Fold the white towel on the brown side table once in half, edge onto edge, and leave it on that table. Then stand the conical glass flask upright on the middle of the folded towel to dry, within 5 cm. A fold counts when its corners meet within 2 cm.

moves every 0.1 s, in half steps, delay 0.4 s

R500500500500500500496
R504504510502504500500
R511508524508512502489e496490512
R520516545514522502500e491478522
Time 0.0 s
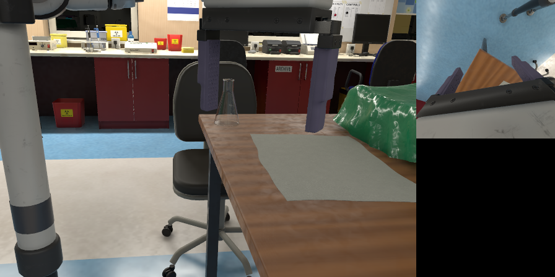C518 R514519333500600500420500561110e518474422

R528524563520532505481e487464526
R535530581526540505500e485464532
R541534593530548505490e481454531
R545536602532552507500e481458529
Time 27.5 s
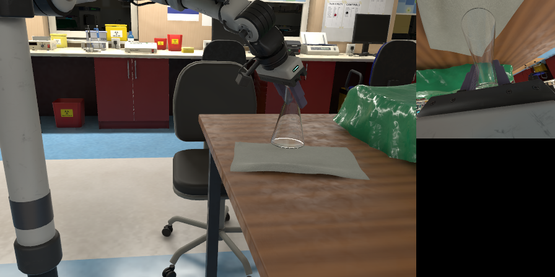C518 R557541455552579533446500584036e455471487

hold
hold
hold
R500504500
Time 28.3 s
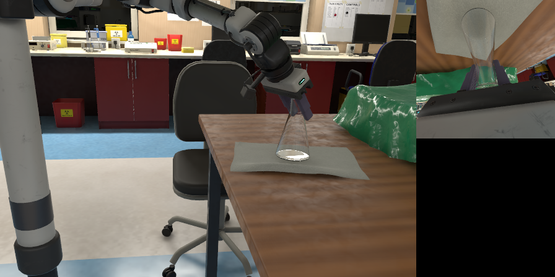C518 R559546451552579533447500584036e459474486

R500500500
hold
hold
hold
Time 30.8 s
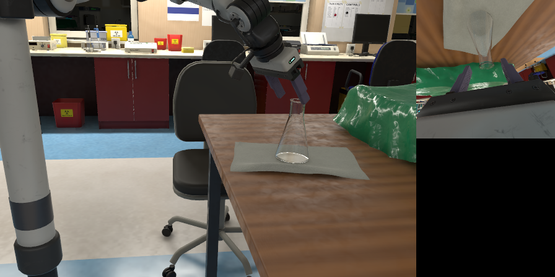C518 R551532446552579533447500585066e454466486

R498482496
hold
hold
hold
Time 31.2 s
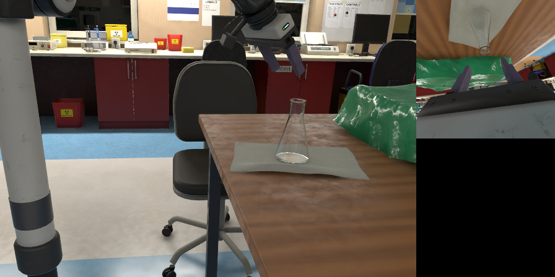C518 R546518443552579533446500584066e450458485

hold
hold
hold
hold
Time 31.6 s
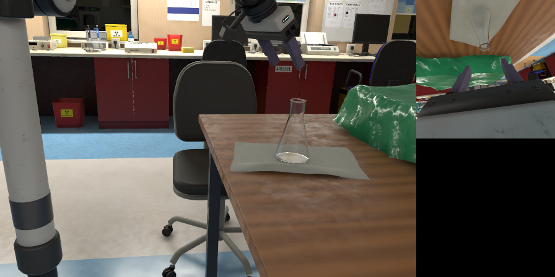C518 R546515443552579533446500584066e449457485

hold
hold
hold
hold
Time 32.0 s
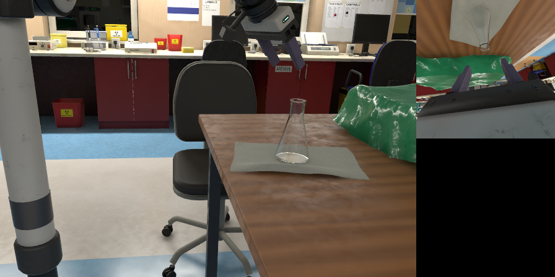C518 R546515443552579533446500584066e449457485

hold
hold
hold
hold
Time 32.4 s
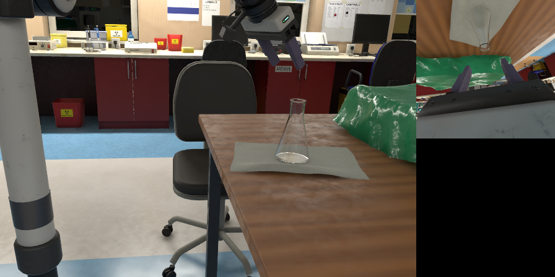C518 R546516443552579533446500584066e449457485

done
